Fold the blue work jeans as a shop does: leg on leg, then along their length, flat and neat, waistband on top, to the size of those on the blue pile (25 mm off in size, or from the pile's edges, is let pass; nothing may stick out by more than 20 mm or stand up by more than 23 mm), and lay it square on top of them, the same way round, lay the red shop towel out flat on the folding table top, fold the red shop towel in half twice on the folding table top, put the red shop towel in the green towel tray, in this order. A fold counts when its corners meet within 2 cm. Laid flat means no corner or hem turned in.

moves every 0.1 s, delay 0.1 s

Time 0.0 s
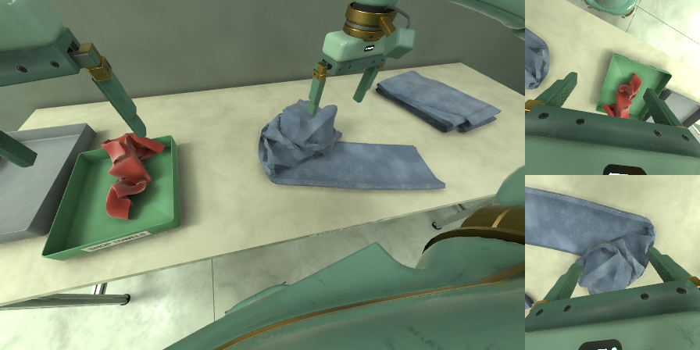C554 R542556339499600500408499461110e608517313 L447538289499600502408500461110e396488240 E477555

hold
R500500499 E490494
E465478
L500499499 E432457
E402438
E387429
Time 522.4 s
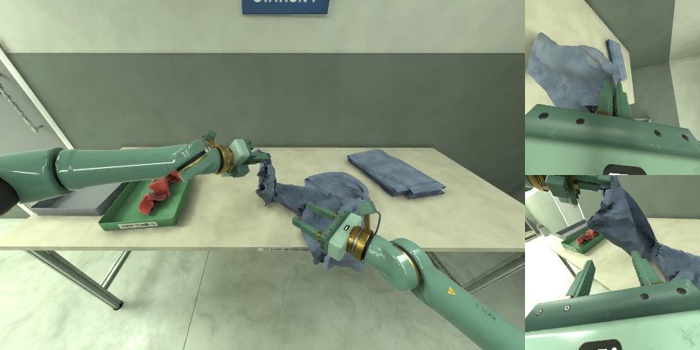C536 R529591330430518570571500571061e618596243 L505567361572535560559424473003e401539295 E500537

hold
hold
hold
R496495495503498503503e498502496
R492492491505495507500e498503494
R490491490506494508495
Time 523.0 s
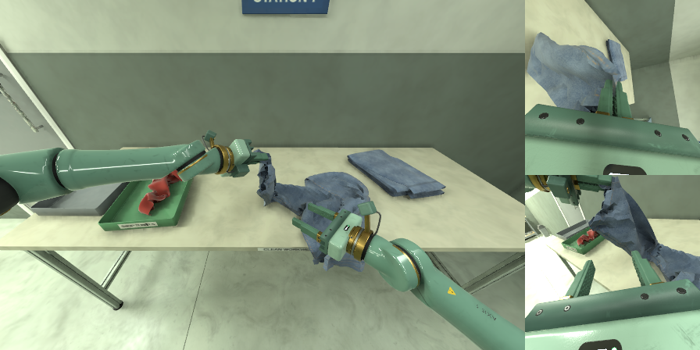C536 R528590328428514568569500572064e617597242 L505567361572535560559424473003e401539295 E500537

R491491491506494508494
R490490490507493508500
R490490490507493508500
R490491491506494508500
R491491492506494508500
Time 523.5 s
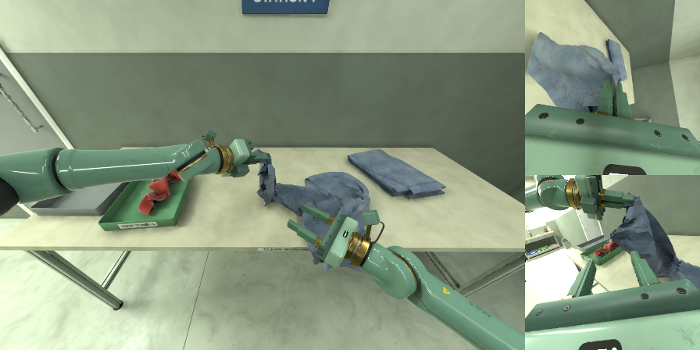C536 R522586324420495560560501580058e621593245 L505566361572535560559424473003e401539295 E500537

R491492493506494508500
R492493495506494508503
R495495496504496505500e504488515
R498498498501498502495e505487512
Re506486511
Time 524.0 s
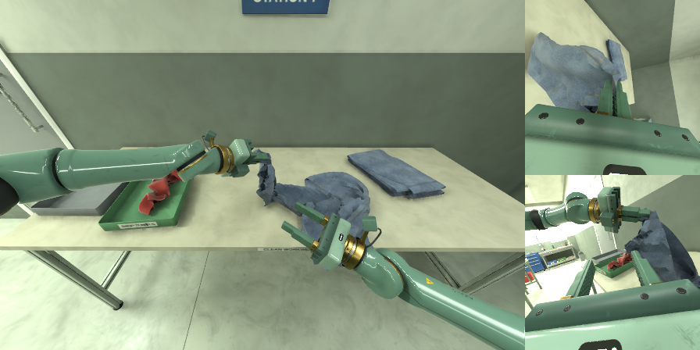C536 R519583321417480552553501585059e623586252 L505567361572535560559424473003e401539294 E500537

Re506485512
Re506484513
R499499499501500500500e504485513
R497497499502499502500
R494496499503499504500
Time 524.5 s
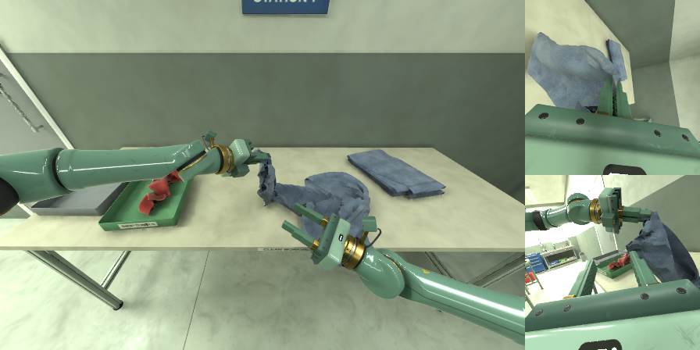C536 R518582321417479551553501585056e625579259 L505567361572535560559424473003e401539295 E500537

R493497501500503502500
R493498502497508498500e490522489
R494498501496510497500
R494498500496510497500
R494498501495510496500
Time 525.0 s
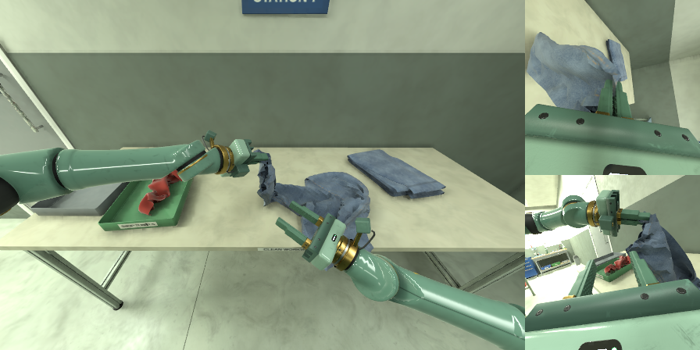C536 R515581322423481560561503579056e621588256 L505567361572535560559424473003e401539295 E500537

R494499501495510496500e496497514
R495501502495510496500
R495501502495510496500
R495500503495511496500
R495500503495511496500
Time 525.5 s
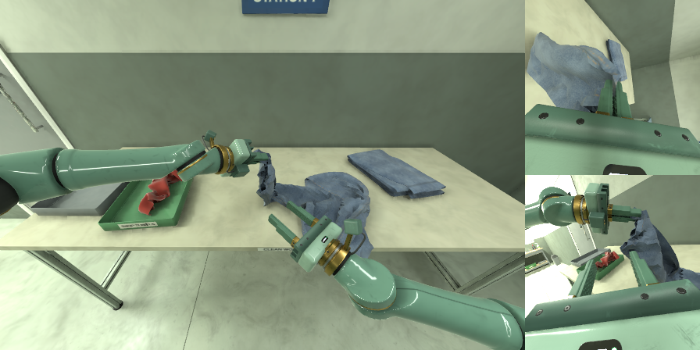C536 R512581323434492575575504566056e616588263 L505566361572535560559424473003e401539295 E500537

R495499504495510496500
R495499503495510496500
R496500504495510496500
R496500504495510496500
R496500504495511497500
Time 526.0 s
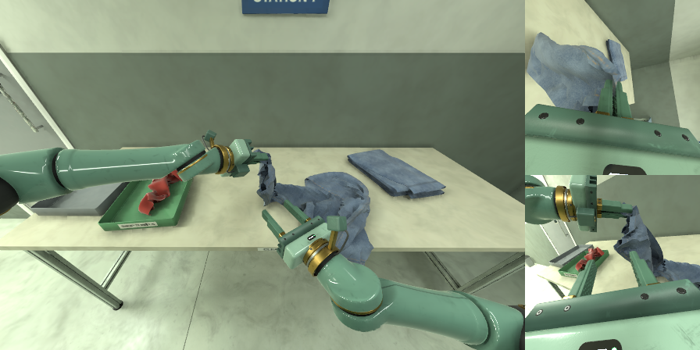C536 R510581325449503586586504551056e606594269 L505566361572535560559424473003e401539295 E500537

R497500504495511497500
R497500506495510496500
R496500507495510496500
R497500507495511497500
R498500506496510497500
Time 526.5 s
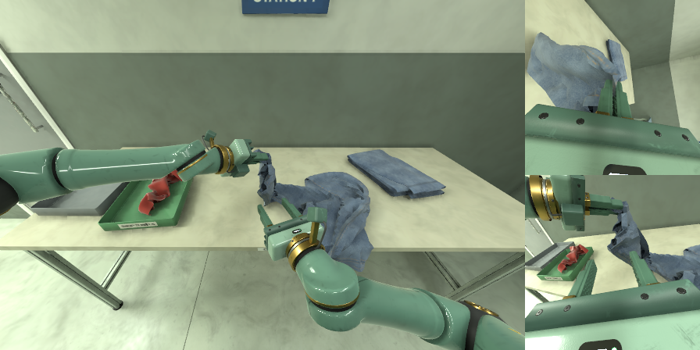C536 R507581328467514593594501533056e590602271 L505566361572535560559424473003e401539295 E500537

R499500503498506498500
hold
hold
hold
hold
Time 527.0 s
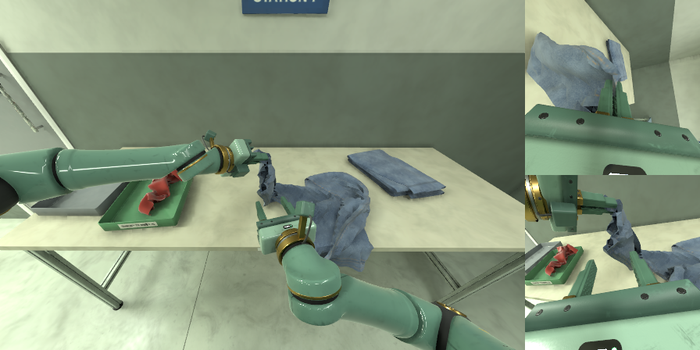C536 R507581329474518595596500526056e585604271 L505566361572535560559424473003e401539295 E500537

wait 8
R497501507
R494503514
R493503518
R494503518
R495502518
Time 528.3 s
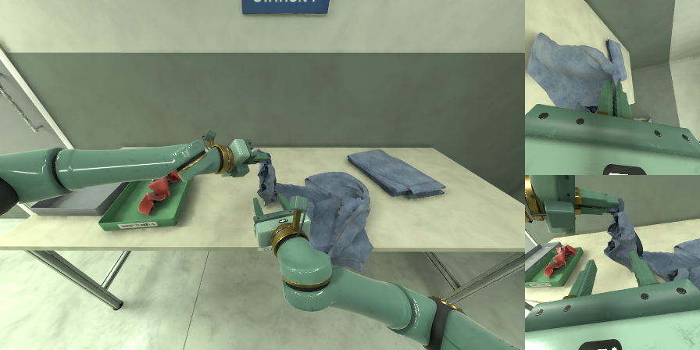C536 R505582335474518595597500526056e584602275 L505566361572535560559424473003e401539294 E500537

R495502518
R494503518
R493502516
R496501509
hold
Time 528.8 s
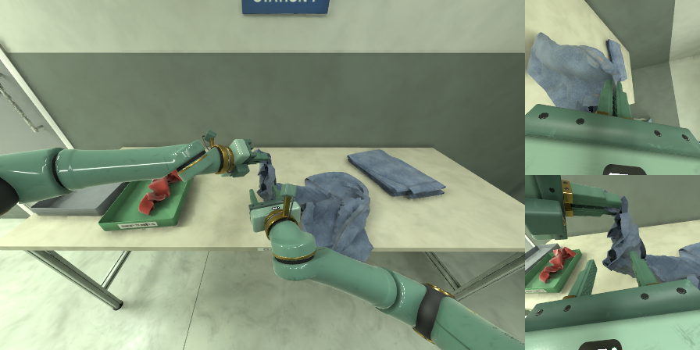C536 R501584345474517595597500526056e582599279 L505566361572535560559424473003e401539294 E500537

hold
R500499499500500500484
hold
hold
hold
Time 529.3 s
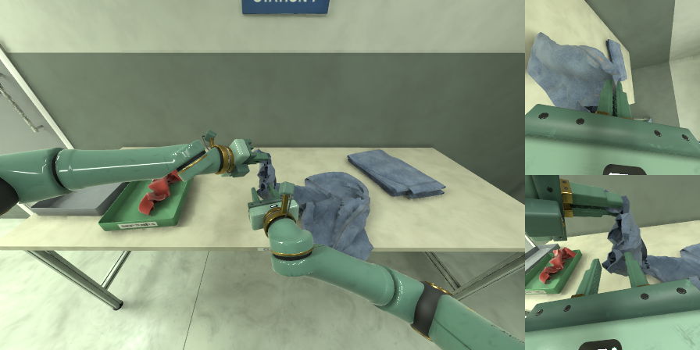C536 R501584345474518595597500526040e582599279 L505566361572535560559424473003e401539294 E500537

R500500499500500500485
hold
R500500500500500500490
R500499500500500500490
R500499499500500500497
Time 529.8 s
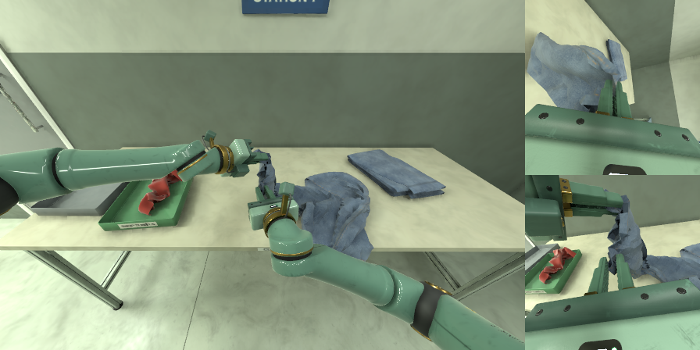C536 R501584345474518595597500526015e582599279 L505566361572535560559424473003e401539295 E500537

hold
hold
hold
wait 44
R501499500500500500495
hold
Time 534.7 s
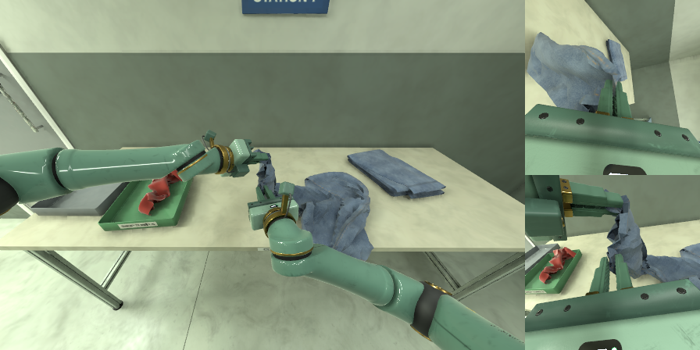C536 R501584345474518595596500526004e582599279 L505566361572535560559424473003e401539295 E500537

hold
R500500499
hold
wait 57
R505502501
R509504502
